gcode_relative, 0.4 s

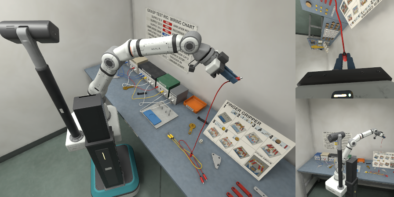R -356 -605 637, -49 -70 -52, 81 -59 3, 12. Base. Camera -780 -143 1015, 71 -19 -68, -25 -97 1

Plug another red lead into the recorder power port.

G91 G1 X0.0 Y0.0 Z0.0 A0.0 B0.0 C0.0 S0.0
